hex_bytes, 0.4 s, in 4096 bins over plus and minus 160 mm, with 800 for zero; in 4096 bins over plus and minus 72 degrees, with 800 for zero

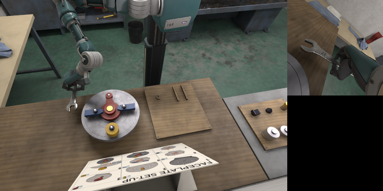R -330 672 504, -9 100 -1, -99 -9 -10, 8, tips 18 31 106, 18 64 108, 7 45 62, -10 42 56, -22 41 51. Base. Camera 734, 2 82 58, 100 -2 0

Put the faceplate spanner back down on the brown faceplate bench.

94A8545EA7EC826678FFF800800800800800800800800800800800800800800800800800800
